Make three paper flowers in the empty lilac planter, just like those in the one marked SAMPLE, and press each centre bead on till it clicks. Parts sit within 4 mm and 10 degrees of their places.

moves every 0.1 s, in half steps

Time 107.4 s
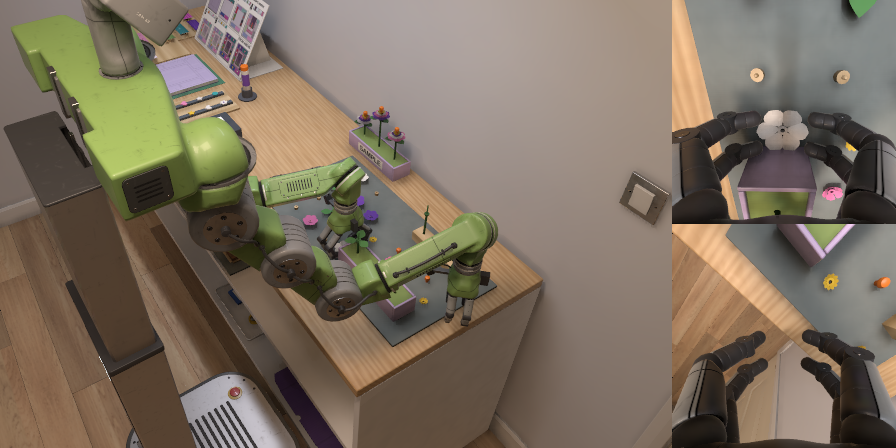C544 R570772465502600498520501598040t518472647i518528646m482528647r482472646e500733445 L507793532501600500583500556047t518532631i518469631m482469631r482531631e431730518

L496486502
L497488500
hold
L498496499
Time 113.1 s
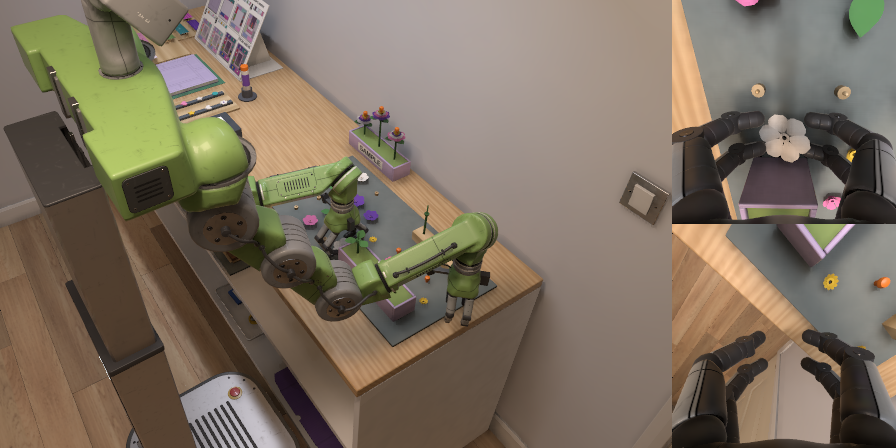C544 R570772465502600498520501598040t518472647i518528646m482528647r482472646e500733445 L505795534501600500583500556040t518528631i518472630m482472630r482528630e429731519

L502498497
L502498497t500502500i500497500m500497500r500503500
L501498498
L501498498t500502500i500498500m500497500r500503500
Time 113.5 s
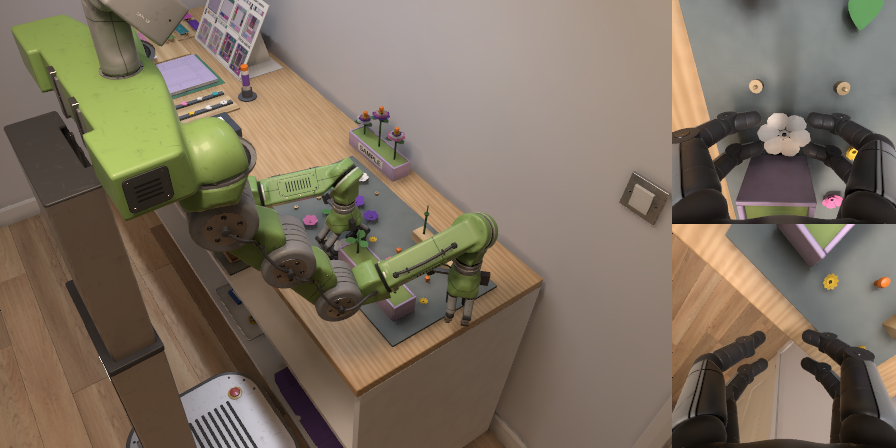C544 R570772465502600498520501598040t518472647i518528646m482528647r482472646e500733445 L506794534500600500583500555045t518530631i518469630m482470630r482531630e430731519

Lt500502500m500498500
L498500499
hold
hold
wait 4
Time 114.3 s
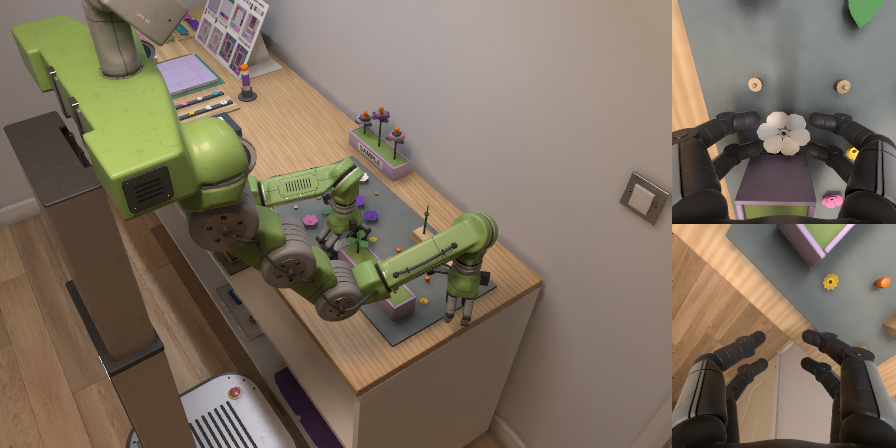C544 R570772465502600498520501598040t518472647i518528646m482528647r482472646e500733445 L506795533501600500583500556047t518532631i518469630m482468630r482532630e430731519

L498500499500508500500
L498500499500516500500
L500500500500520500500
L498500499500520500500
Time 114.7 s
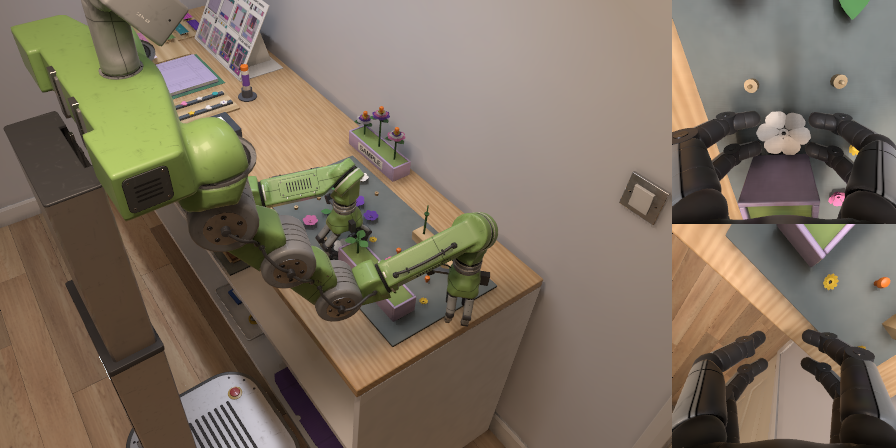C544 R570772465502600498520501598040t518472647i518528646m482528647r482472646e500733445 L507795533500600500588500548047t518532631i518469630m482468630r482532630e431731519

L498500499500514500500
hold
Lr500500501
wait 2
Lt500496500i500505500m500505500r500495500
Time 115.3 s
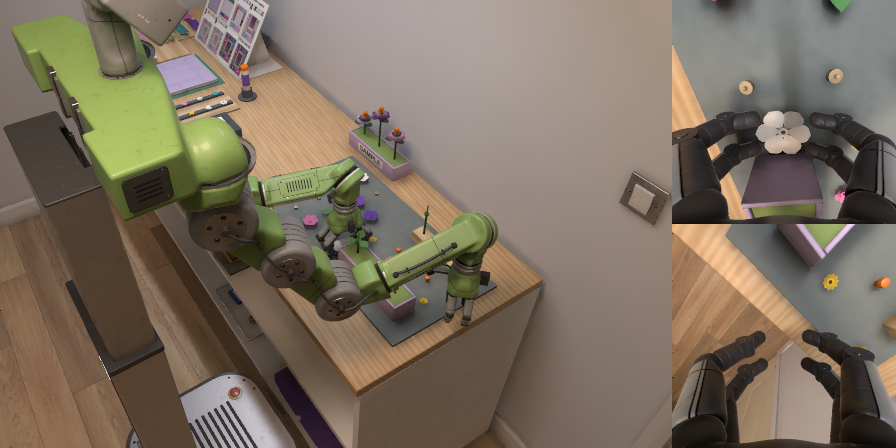C544 R570772465502600498520501598040t518472647i518528646m482528647r482472646e500733445 L507795533500600500591500543047t518532631i518469630m482468630r482532630e431731519

hold
Li500505500m500505500r500495500
Lt500495500i500505500m500505500r500495500
Li500505500m500505500r500495500
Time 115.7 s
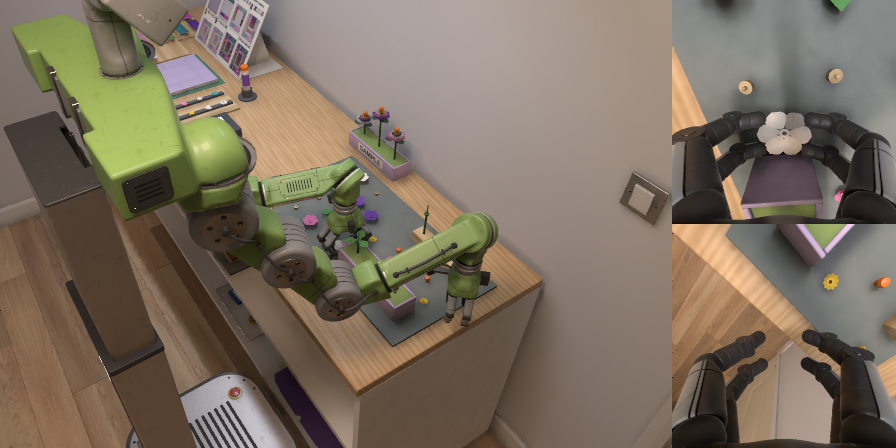C544 R570772465502600498520501598040t518472647i518528646m482528647r482472646e500733445 L507795533500600500590500543036t518527631i518475630m482474630r482527630e431731519

Lt500501500i500502500m500502500r500495500
Lt500500499i500502499m500502499r500498499
Lr500499499
hold
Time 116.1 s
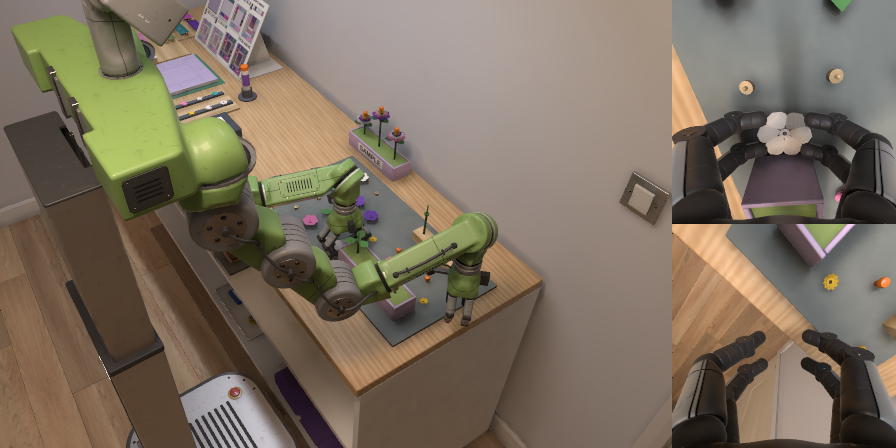C544 R570772465502600498520501598040t518472647i518528646m482528647r482472646e500733445 L507795533500600500591500543036t518527630i518475630m482475630r482527630e431731519

Li500501500
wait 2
L497498500
L497496500
hold
L498494499
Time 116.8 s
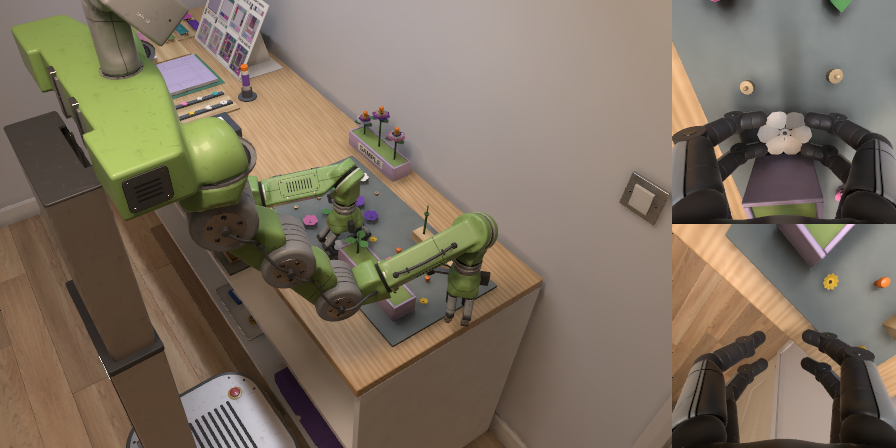C544 R570772465502600498520501598040t518472647i518528646m482528647r482472646e500733445 L507795533500600500591500542036t518527630i518475631m482475630r482527630e431731519

L498492499
L498492499
L497494500
L497496500
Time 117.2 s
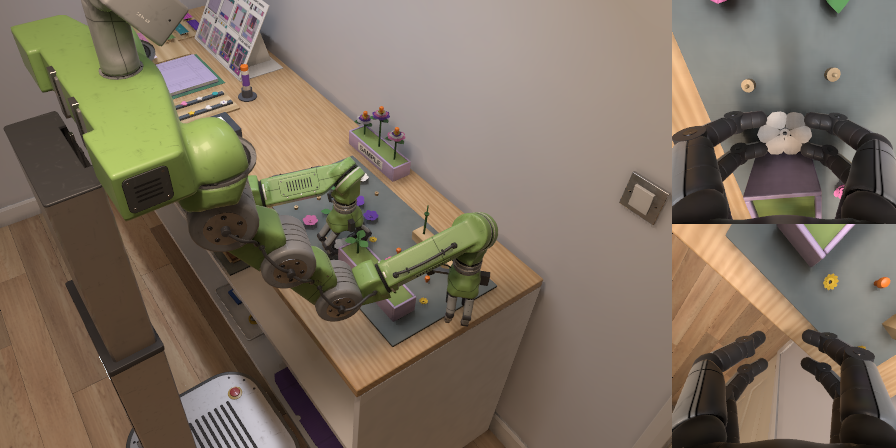C544 R570772465502600498520501598040t518472647i518528646m482528647r482472646e500733445 L507793533500600500591500542036t518527630i518475631m482475630r482527630e431730519

hold
L497498500
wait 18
L497494500
L497490500
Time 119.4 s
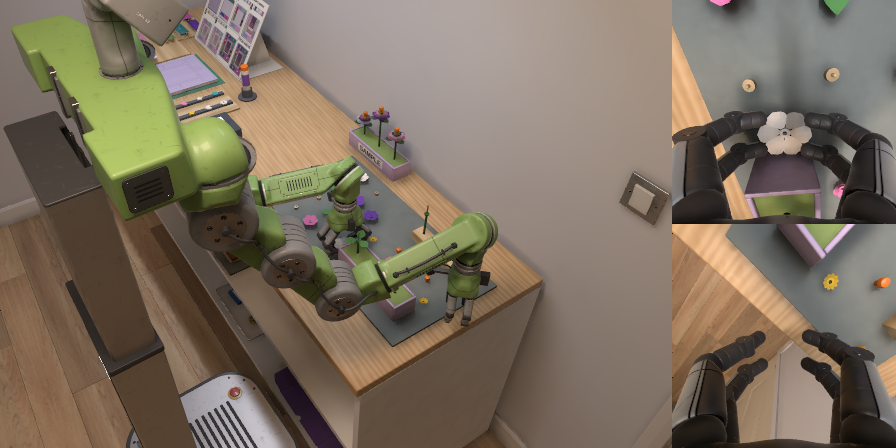C544 R570772465502600498520501598040t518472647i518528646m482528647r482472646e500733445 L507793533500600500591500543036t518527630i518475631m482475630r482527630e431730519

L497484500
L497482500
L497478500
L497476500500498500500
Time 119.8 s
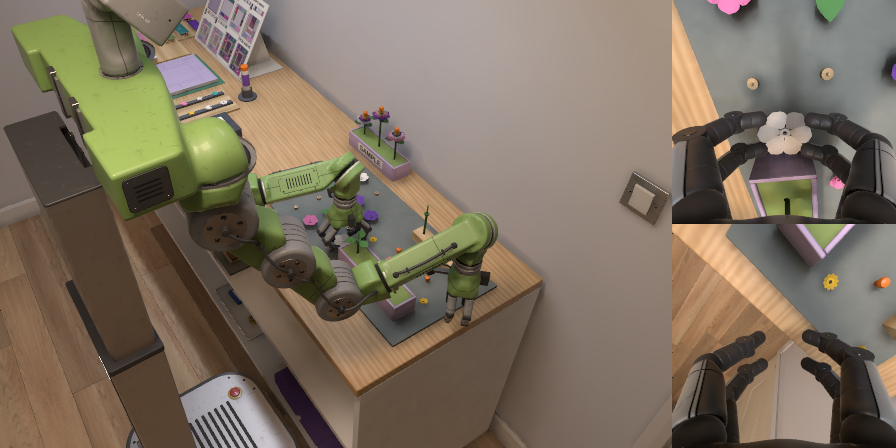C544 R570772465502600498520501598040t518472647i518528646m482528647r482472646e500733445 L507789533500600500590500543036t518527630i518475631m482475630r482527630e431729519

L497472500
L497472500i500502499m500501500
L497474500
L497474500
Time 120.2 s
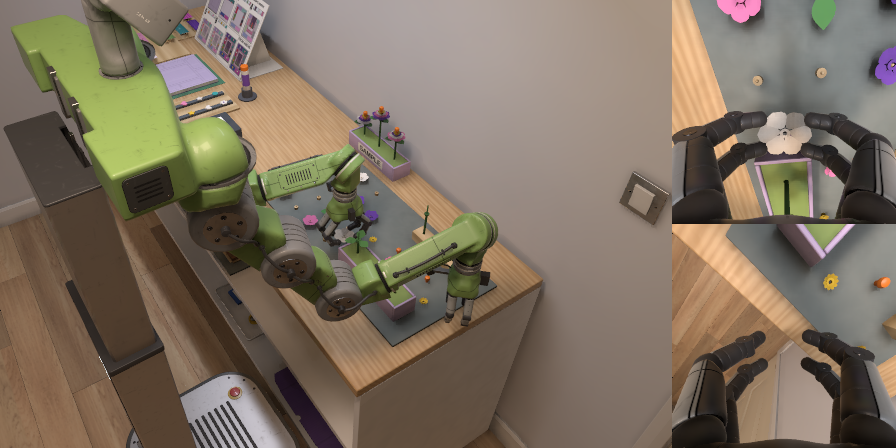C544 R570772465502600498520501598040t518472647i518528646m482528647r482472646e500733445 L506784533500600500590500543036t518527630i518475630m482475630r482527630e431728519

L497474500
L497474500r500499500
L496476502500498500500t500499500i500502500m500503499r500498500
L497476500t500498501i500501501m500502501r500499501
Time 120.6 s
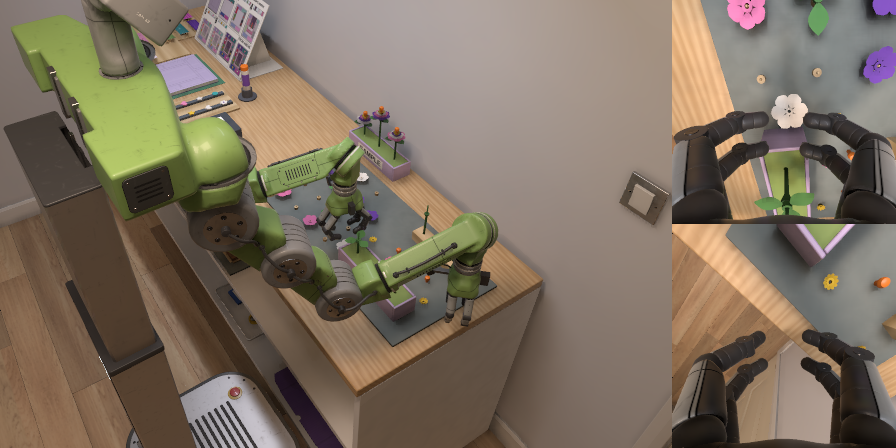C544 R570772465502600498520501598040t518472647i518528646m482528647r482472646e500733445 L506779533501600500590500544033t518526630i518478630m482477630r482525630e431726519

L497474500t500495501i500504501m500504501r500496501
L497472500i500504501m500504501r500496501
L497474500t500496500i500505500m500505500r500495500
L496474502t500496500i500505500m500506500r500495500
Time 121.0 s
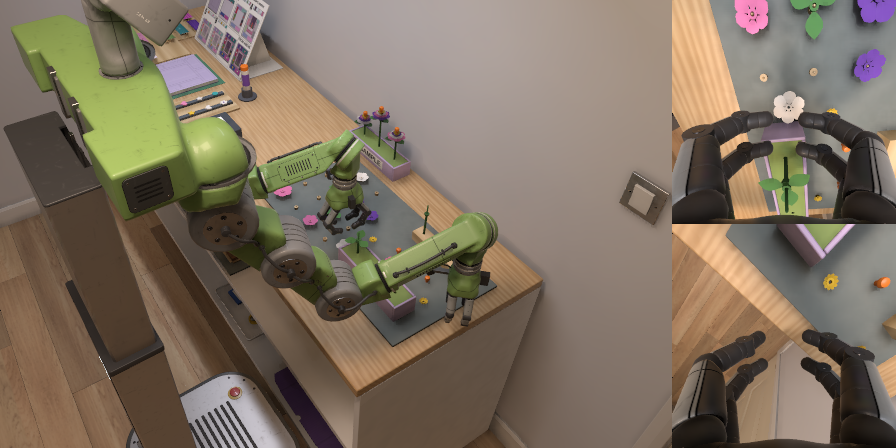C544 R570772465502600498520501598040t518472647i518528646m482528647r482472646e500733445 L506773533501600500590500544023t518521631i518482631m482482631r482520631e432724519

L497474500i500505500m500505500r500495500
L497476500t500497500i500505500m500505500r500495500
L497476500500498500500t500496500i500505500m500506500r500495500
L496476499t500496500i500505500m500506500r500495500
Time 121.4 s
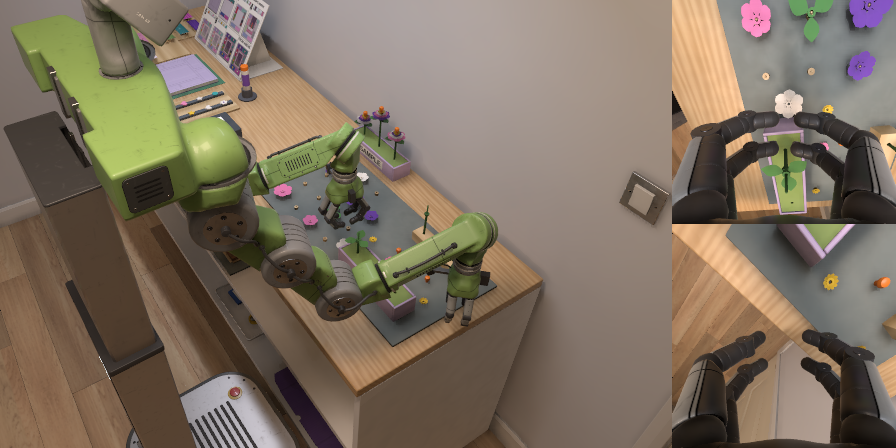C544 R570772465502600498520501598040t518472647i518528646m482528647r482472646e500733445 L506769533501600500590500545014t518517631i518487631m482487631r482515631e432722519

L497474500t500496500i500505500m500506500r500495500
L497474500t500496500i500505500m500506500r500495500
L500474500t500495500i500505500m500505500r500495500
L499476494t500495500i500504500r500495500
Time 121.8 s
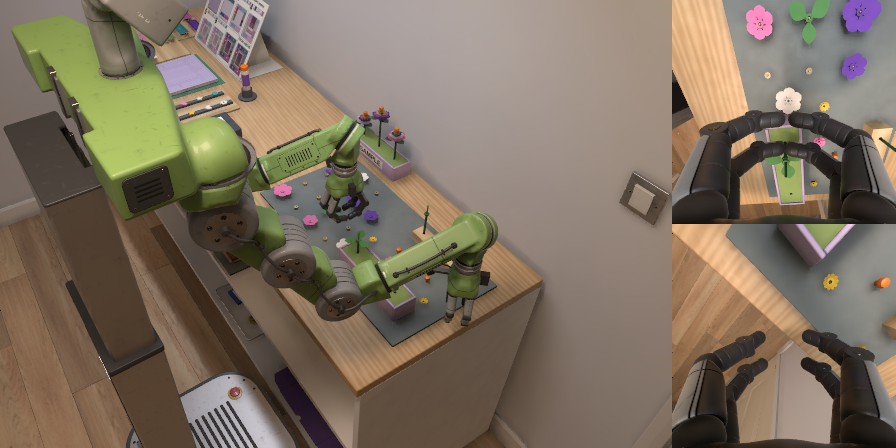C544 R570772465502600498520501598040t518472647i518528646m482528647r482472646e500733445 L506763533501600500589499545001t518511631i518494631m482494631r482509631e433720519

L503478490t500495500r500495500
L503484485t500495499
L509490481t500499499i500503499m500503498r500497498
L508496479500498500500t500499498i500504498m500504497r500496497
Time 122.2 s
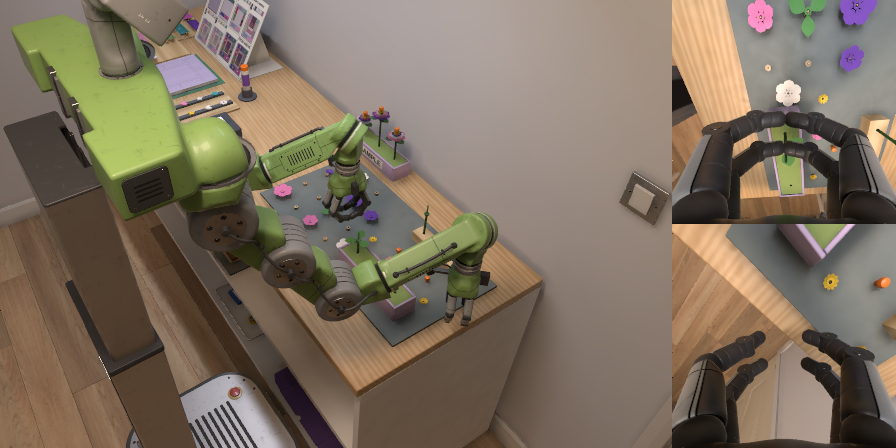C544 R570772465502600498520501598040t518472647i518528646m482528647r482472646e500733445 L508761530501600500589500545000t518508631i518495631m482494632r482507631e434718518

L508498479r500496498
L510498480t500498499m500504498
L510498480t500498499
L508498479
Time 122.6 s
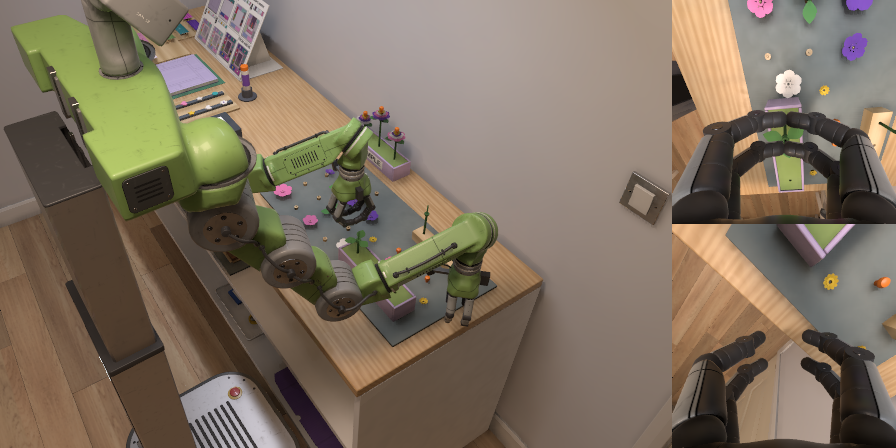C544 R570772465502600498520501598040t518472647i518528646m482528647r482472646e500733445 L510761525500600500589500546000t518508631i518495631m482494631r482507631e436717517

L509496477
L511496478
L510500480
L508500479500498500500
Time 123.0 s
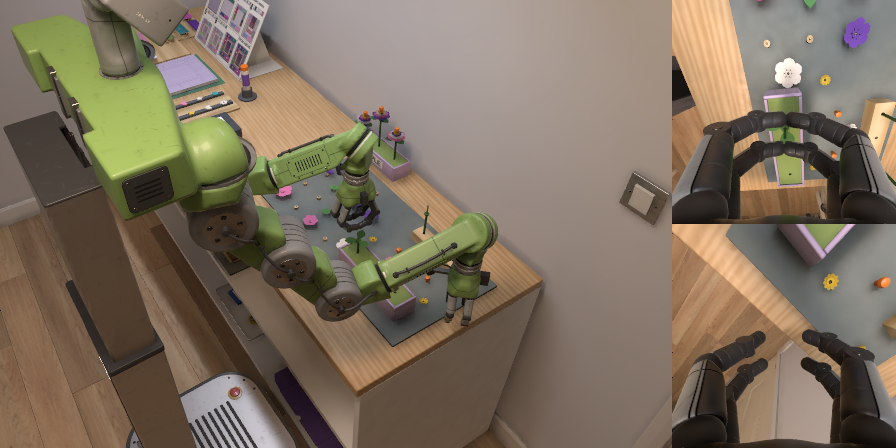C544 R570772465502600498520501598040t518472647i518528646m482528647r482472646e500733445 L513761521500600500589500546000t518508631i518495631m482494631r482507631e438717515

L507500480
L507498483
L505498486
L503498490
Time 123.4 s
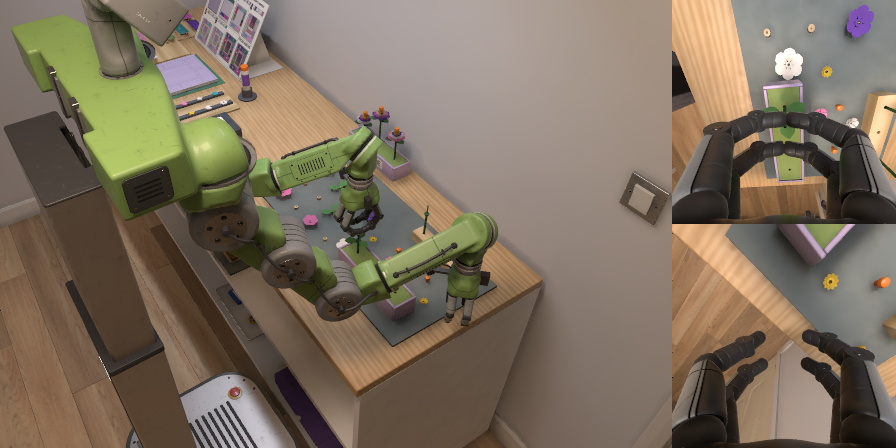C544 R570772465502600498520501598040t518472647i518528646m482528647r482472646e500733445 L515761517500600500589500546000t518508631i518495631m482494631r482507631e440717514

hold
hold
hold
L491498516i500502499m500503498r500497498
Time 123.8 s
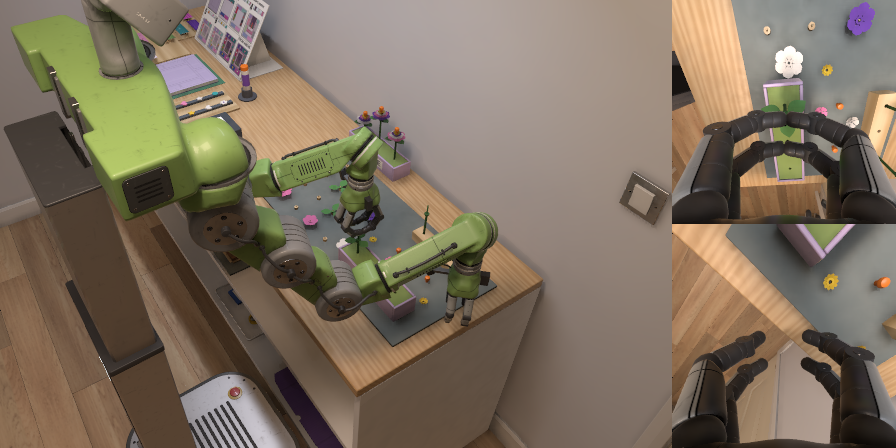C544 R570772465502600498520501598040t518472647i518528646m482528647r482472646e500733445 L515761517500600500589500546000t518508631i518495631m482494631r482507631e440717514

L484496533t500499499i500499499m500500498r500499498
L475494551498502499500t500505500i500492500m500493499r500506499
L470498562t500501500i500496500m500497500r500502500
L469518564500502500500t500506500i500492500m500493500r500507500
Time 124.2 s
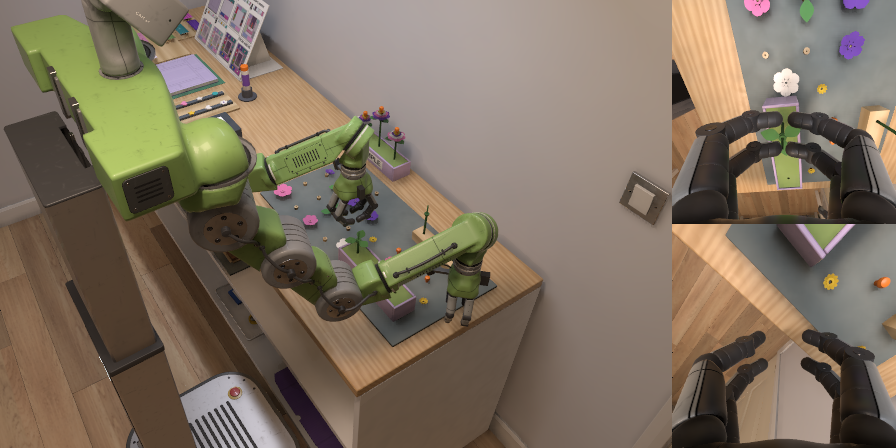C544 R570772465502600498520501598040t518472647i518528646m482528647r482472646e500733445 L511760528501600499589499546004t518511631i518490631m482490631r482510631e437717517

L474540556502502501500t500502500i500497500m500497500r500503500
L484566533502504501500t500507500i500492500m500492500r500508500
L493582512t500501500i500498500m500498500r500502500
L498584499501502498500t500506500i500494500m500494500r500506500
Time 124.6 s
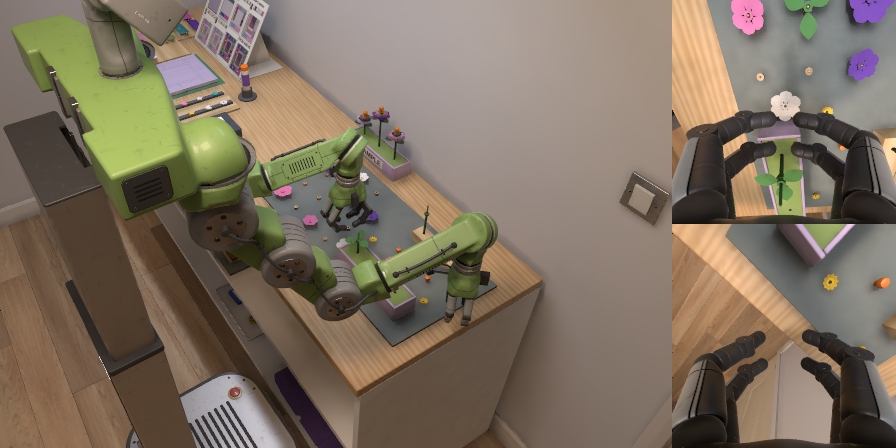C544 R570772465502600498520501598040t518472647i518528646m482528647r482472646e500733445 L508775534500600500590500544016t518516631i518484631m482484631r482516631e434723519

L500574497500502497500t500501500i500498500m500498500r500502500
L498558499t500507500i500493500m500493500r500507500
L497540500501502498500t500510500i500489500m500489500r500511500
L497520500501502498500t500514502i500485503m500485503r500515503
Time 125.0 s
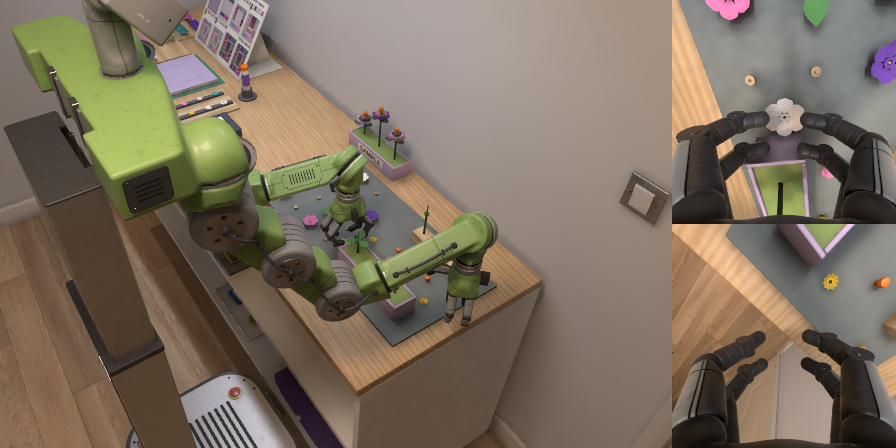C544 R570772465502600498520501598040t518472647i518528646m482528647r482472646e500733445 L508786534500600500591500542034t518525631i518475631m482475631r482525631e433728519

Lt500512504i500487505m500487505r500513505
Lt500508504i500492504
hold
Lt500501501
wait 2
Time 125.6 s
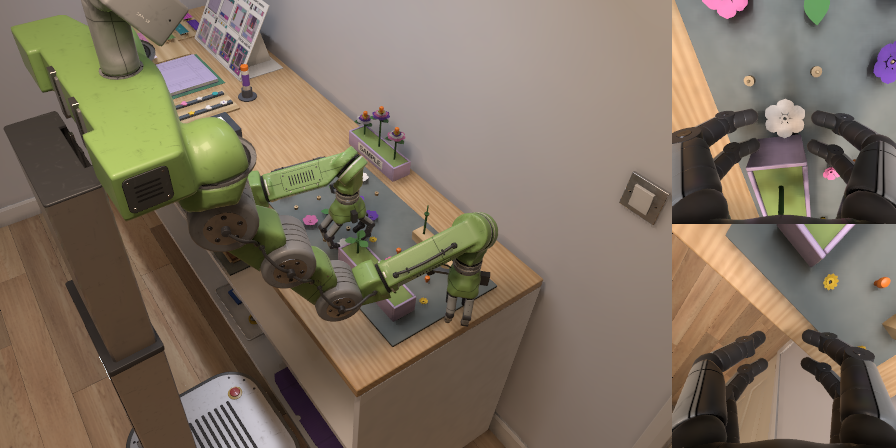C544 R570772465502600498520501598040t518472647i518528646m482528647r482472646e500733445 L508786533501600500591499542055t518535636i518465635m482465636r482535636e432729519

hold
L499508502500498500500
L499518502
L499524502
L499524502
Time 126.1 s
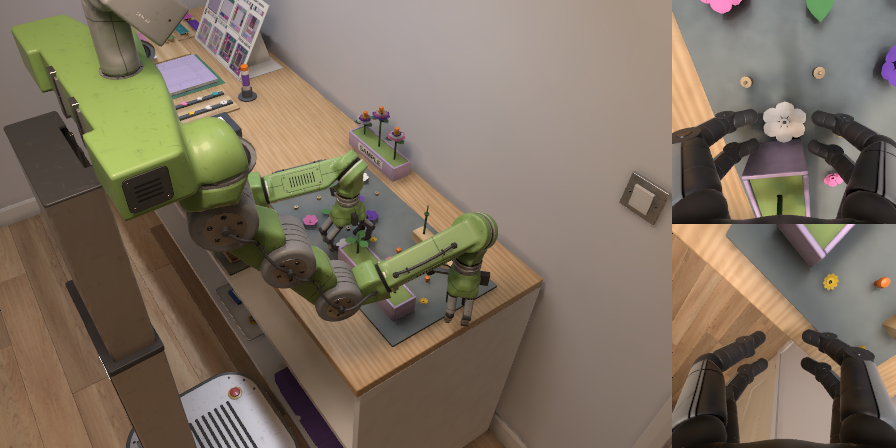C544 R570772465502600498520501598040t518472647i518528646m482528647r482472646e500733445 L509789534500600500590500543055t518536636i518465635m482465636r482535636e433729519

L497520500
L497516500
L497512500
L497508500t500498497i500502496m500502496r500498496
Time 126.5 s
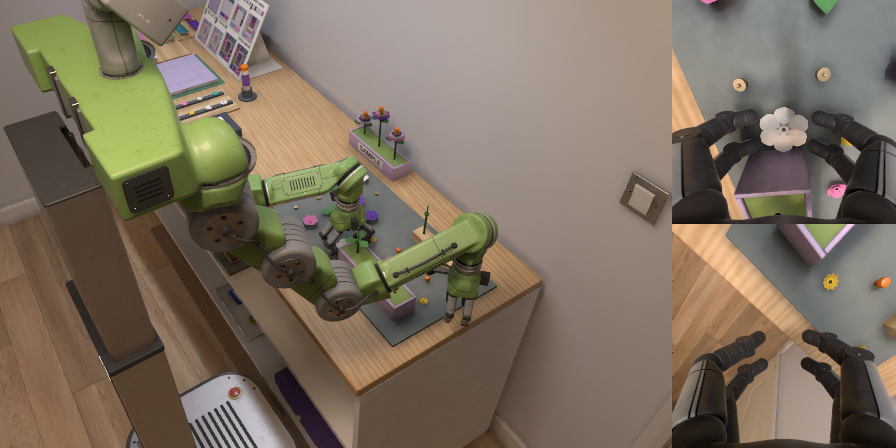C544 R570772465502600498520501598040t518472647i518528646m482528647r482472646e500733445 L509793534500600500590500543055t518535635i518465635m482465636r482535635e433730519

L497506500t500498499i500502500m500502500r500498500
L497506500t500495498i500506499m500507499r500493499
L494506501t500492497i500510498m500511498r500489498
Li500512497m500512497r500488497
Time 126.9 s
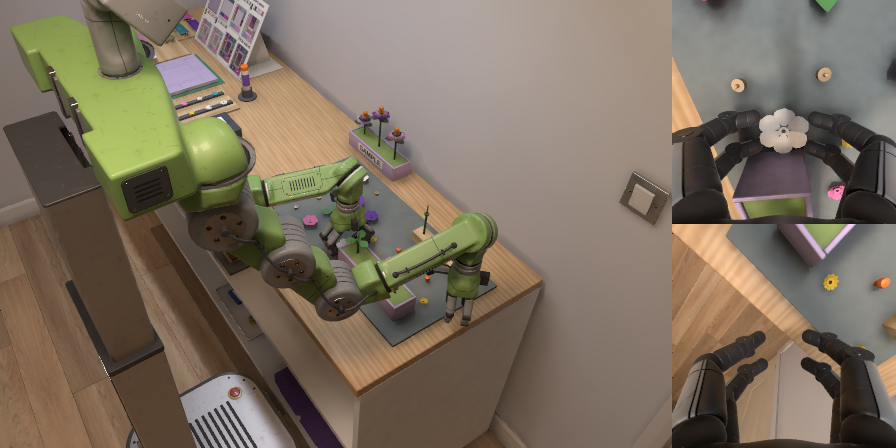C544 R570772465502600498520501598040t518472647i518528646m482528647r482472646e500733445 L509794534501600500590500543045t518530633i518470634m482469634r482530634e433731519

L497506500
Lt500495497i500508494m500507494r500492494
L497502500t500491498i500510496m500508496r500490496
Lt500493499i500507497m500506497r500492497
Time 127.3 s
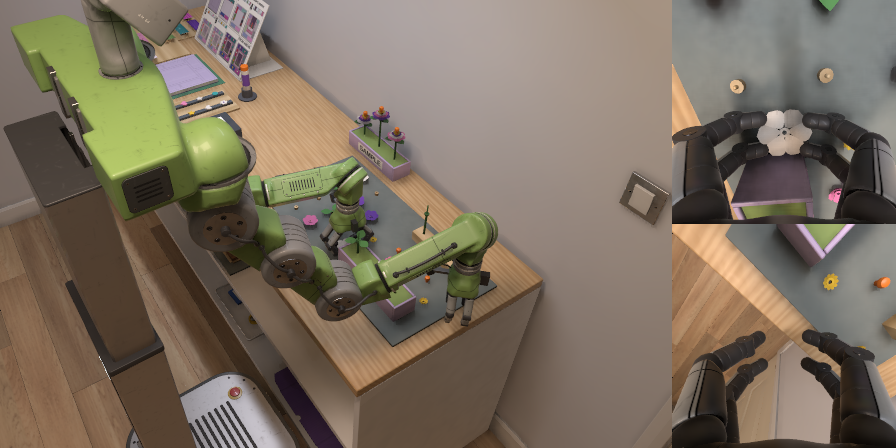C544 R570772465502600498520501598040t518472647i518528646m482528647r482472646e500733445 L509795534501600500590500543033t518524629i518475630m482478629r482525630e433731519

Lt500497500i500505499m500503500r500494499
Li500505499m500500501r500495499
Lt500499500i500504500m500499501r500497500
Li500504499m500499500
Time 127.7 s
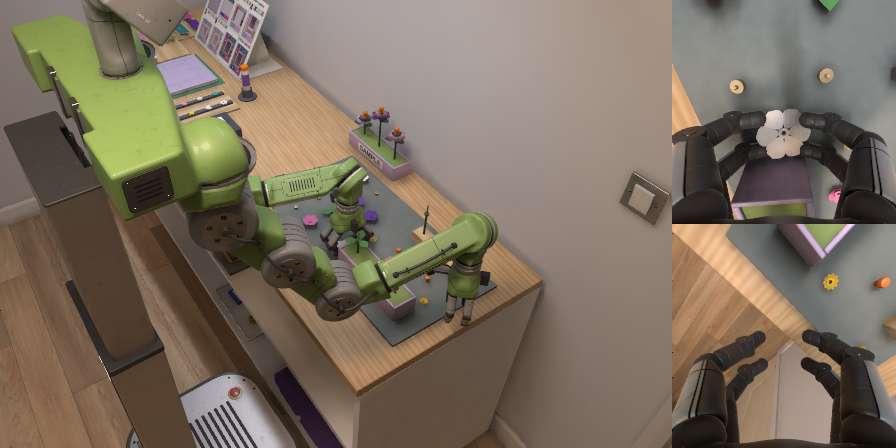C544 R570772465502600498520501598040t518472647i518528646m482528647r482472646e500733445 L509795534501600500590500543032t518522631i518474631m482479630r482525631e432731519

Lm500499500
Lt500500499i500503499m500499500r500497499
hold
Lm500499500
L497496500
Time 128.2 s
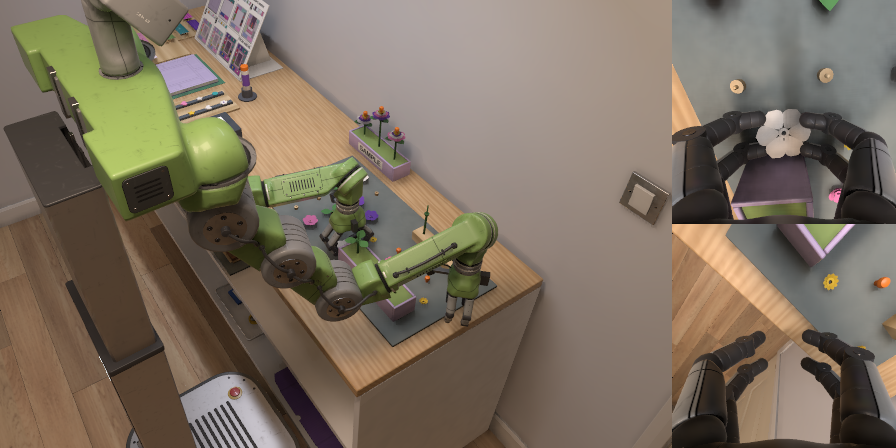C544 R570772465502600498520501598040t518472647i518528646m482528647r482472646e500733445 L509795534501600500590500543033t518522630i518474631m482478630r482525631e432731519

L497490500
L497488500
L497488500
hold
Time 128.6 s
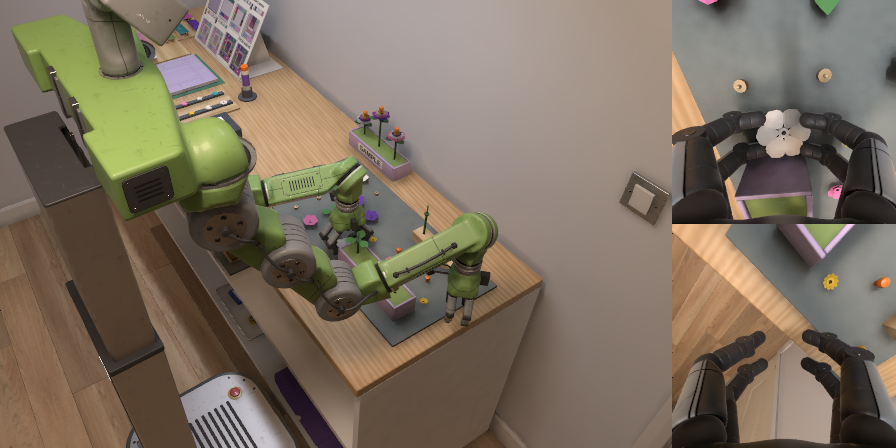C544 R570772465502600498520501598040t518472647i518528646m482528647r482472646e500733445 L508793534501600500590500543033t518522630i518474631m482477630r482525631e432730519

hold
hold
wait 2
L497488500
L497476500
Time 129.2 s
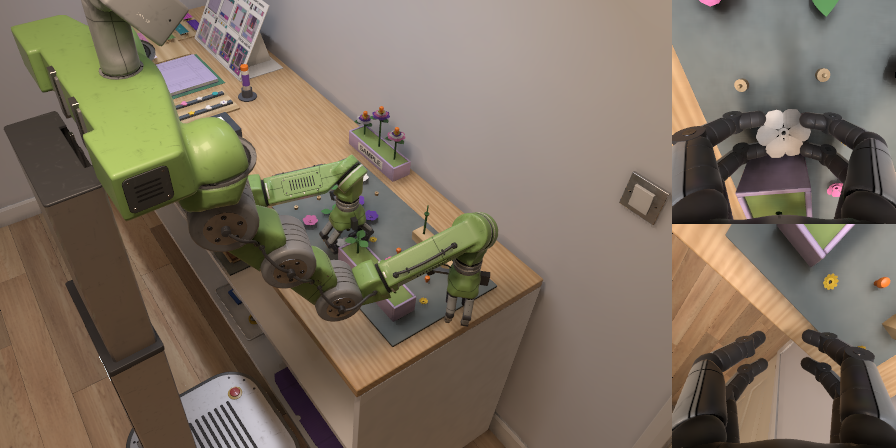C544 R570772465502600498520501598040t518472647i518528646m482528647r482472646e500733445 L508792534501600500590500543033t518522630i518474631m482477630r482525631e432730519

L497460500
Re502500501 L497450500e504478501
L497440500
L496436499503498500500
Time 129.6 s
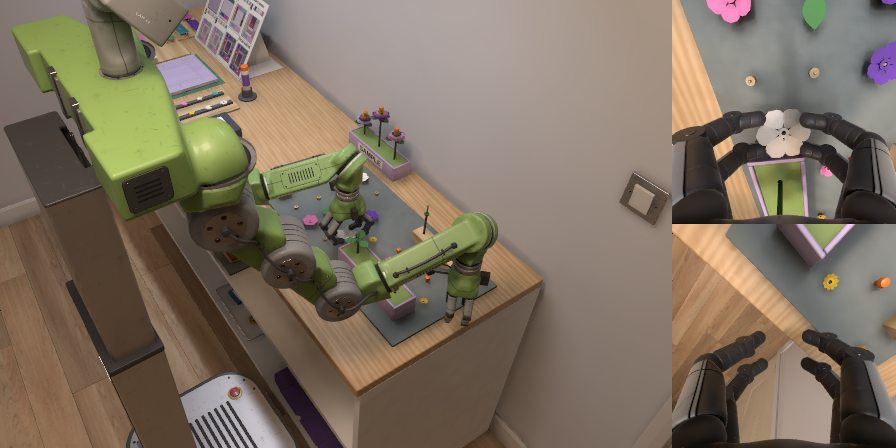C544 R570772465502600498520501598040t518472647i518528646m482528647r482472646e500733445 L508783534501600500590499543033t518522630i518474631m482477630r482525631e432727519

L496432499508498499500
L497432498514500498500
L498432496514500498500
L500434493514500498500
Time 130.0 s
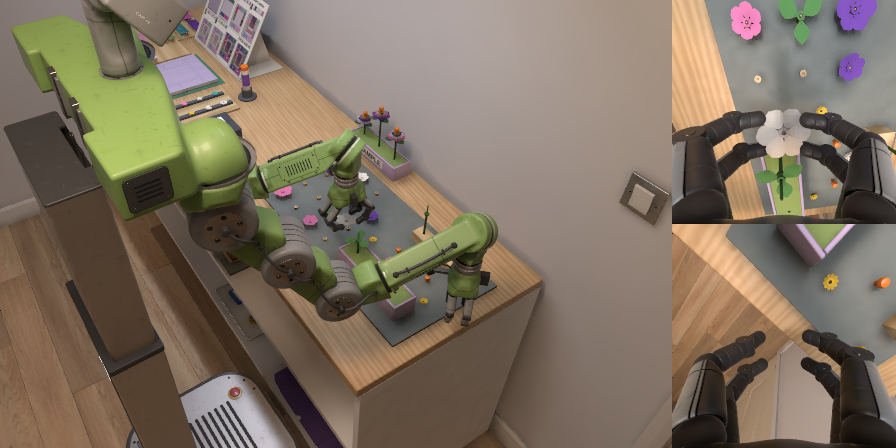C544 R570772465502600498520501598040t518472647i518528646m482528647r482472646e500733445 L508769534503600508590494543033t518522630i518474631m482477630r482525631e432722517

L504444481516498499500
L513456465516498499500
L519474450514500498500
L524488440514500498500
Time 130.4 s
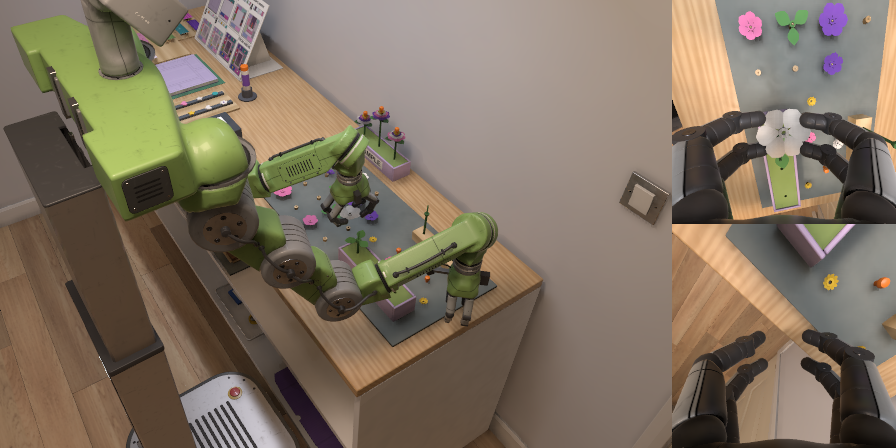C544 R570772465502600498520501598040t518472647i518528646m482528647r482472646e500733445 L511760528505598518589488543033t518522630i518474631m482477630r482525631e434718513

L522500442512500497500
L521504451510500497500
L511514468
L502518487
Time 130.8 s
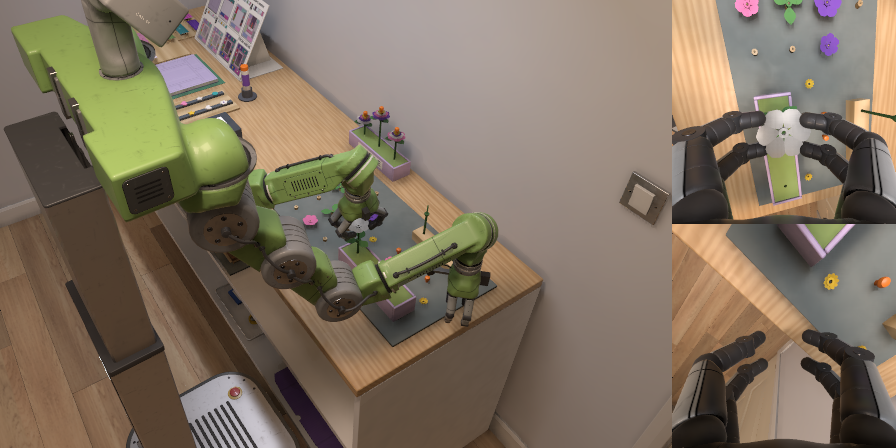C544 R570772465502600498520501598040t518472647i518528646m482528647r482472646e500733445 L516761518506597525589484542033t518522630i518474631m482477630r482525631e438718508

L497514498
L497504500
hold
hold
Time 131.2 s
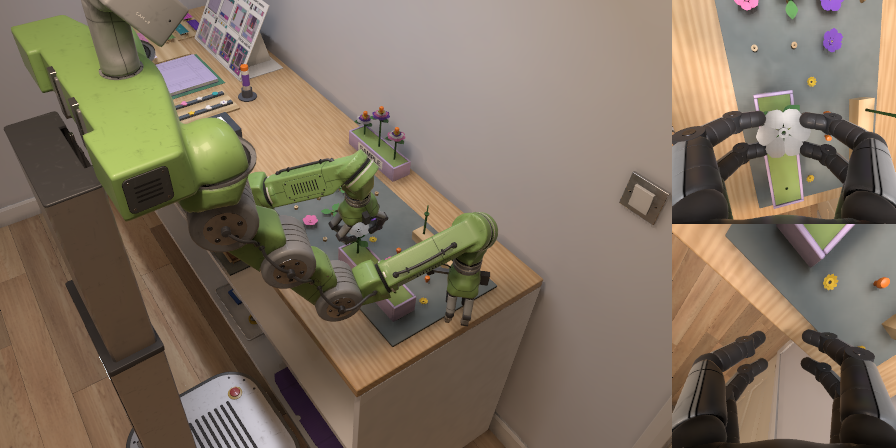C544 R570772465502600498520501598040t518472647i518528646m482528647r482472646e500733445 L516763518506597525589484542033t518522630i518474631m482477630r482525631e437719508

hold
L497502500
L499504502
L499506502
L498506499
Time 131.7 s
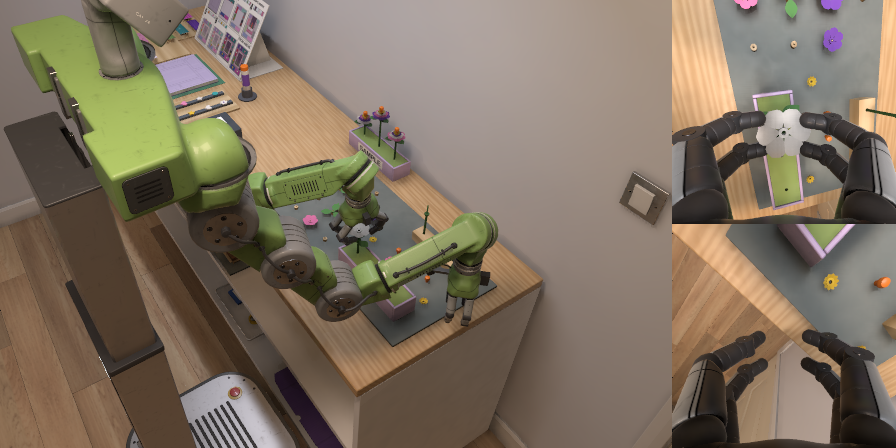C544 R570772465502600498520501598040t518472647i518528646m482528647r482472646e500733445 L516764518506597525589484542033t518522630i518474631m482477630r482525631e438720508

L496508499
L497508500
L497506500
hold
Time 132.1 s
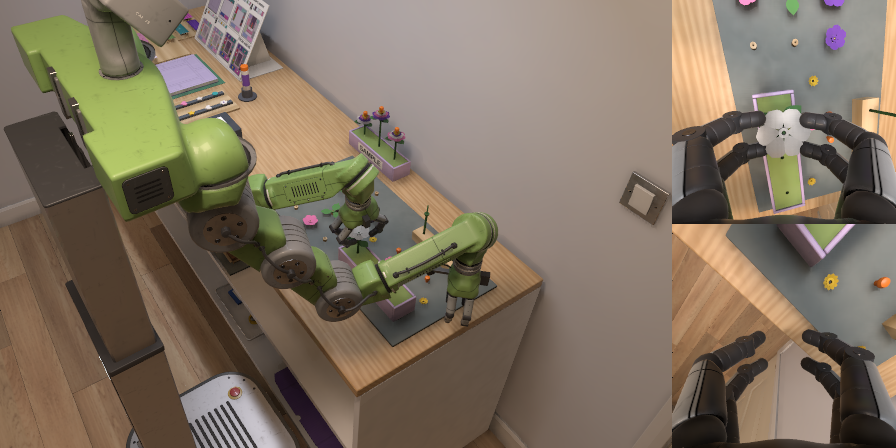C544 R570772465502600498520501598040t518472647i518528646m482528647r482472646e500733445 L516765517506597525589484542033t518522630i518474631m482477630r482525631e437721508

hold
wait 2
L497500500
L497504500
L497506500
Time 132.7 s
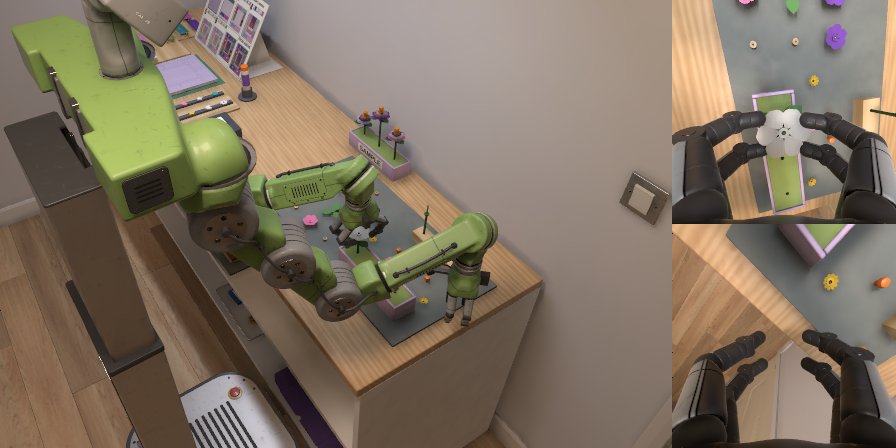C544 R570772465502600498520501598040t518472647i518528646m482528647r482472646e500733445 L516766517506597525589484542033t518522630i518474631m482477630r482525631e437721508

L497504500t500500501r500498500
L497502500t500503502i500500501m500497502r500501501
Lt500508504i500494504m500491505r500507504
Lt500512505i500490506m500487506r500510505
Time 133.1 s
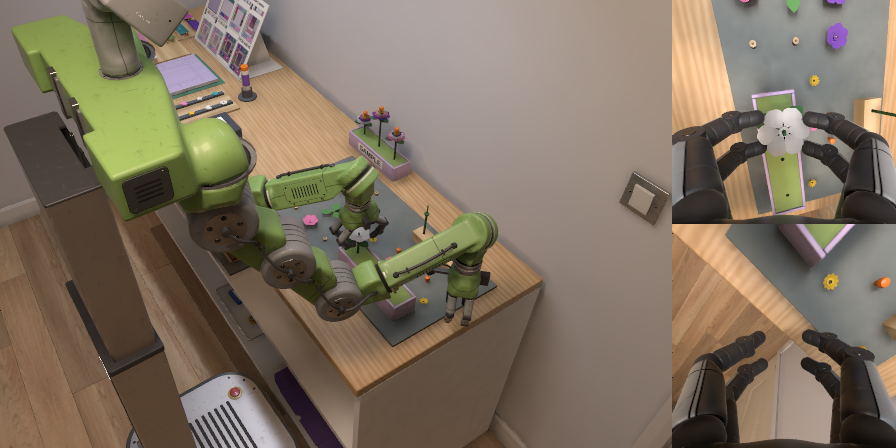C544 R570772465502600498520501598040t518472647i518528646m482528647r482472646e500733445 L516767517506597525589484542042t518528633i518471634m482471634r482530634e437721508

Lt500511505i500490505m500489505r500509505
Li500494502
hold
Lr500501500
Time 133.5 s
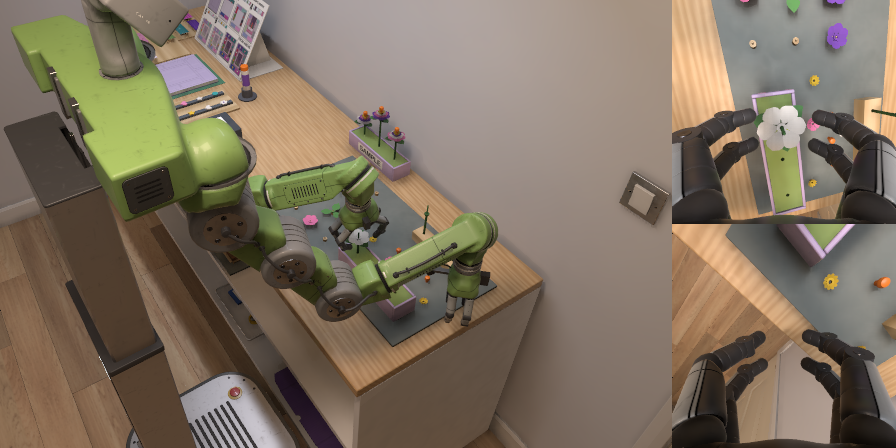C544 R570772465502600498520501598040t518472647i518528646m482528647r482472646e500733445 L516767517506597525589484542058t518537638i518463637m482463638r482536638e437721508

hold
hold
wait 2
L497482500
L498466503500498500500
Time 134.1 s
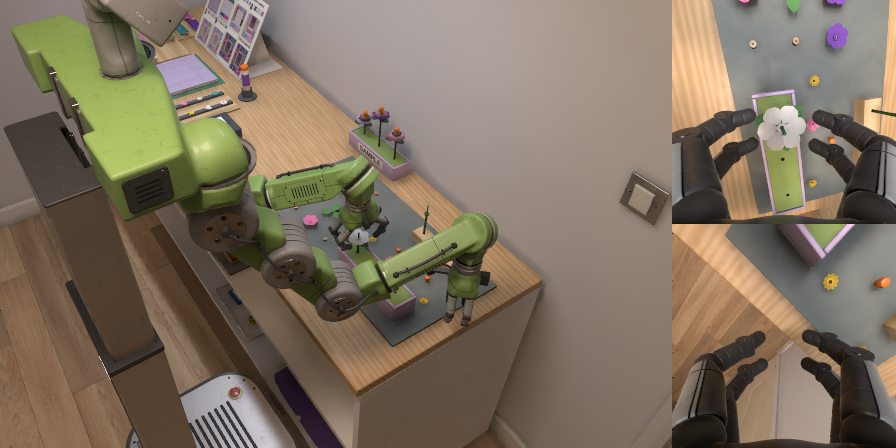C544 R570772465502600498520501598040t518472647i518528646m482528647r482472646e500733445 L516766517506597525589484542058t518537637i518463637m482463638r482537637e437721508

L502458521496490499500
L506466546491484499500t500498497i500503496m500503496r500497496
L513484574488478496500t500497499i500504500m500503500r500497500
L517506592485476497500t500493498i500509499m500509499r500491499
